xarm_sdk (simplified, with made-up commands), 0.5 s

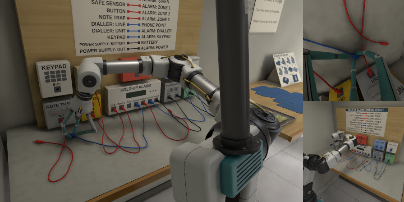R 679 93 10, 31 16 -94, 84 42 35, 20, tips 0 -19 167, 12 7 200, -14 8 200. Base. Camera -79 362 495, 68 -63 -39, -66 -75 5
arm.set_servo_cartesian([679.3, 93.2, 10.4, 159.7, -0.1, 116.6])
arm.set_gripper_position(97)
arm.move_thumb(0.0, -19.0, 167.3)
arm.move_index(12.4, 7.2, 200.1)
arm.move_middle(-13.6, 8.1, 200.4)
base.move(0.0, 0.0, 0.0)

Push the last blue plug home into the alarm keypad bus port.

arm.set_gripper_position(8)
arm.move_thumb(0.0, -18.6, 167.5)
arm.move_index(-2.7, 2.5, 196.9)
arm.move_middle(0.8, 2.3, 197.1)
base.move(0.1, -0.1, 0.0)
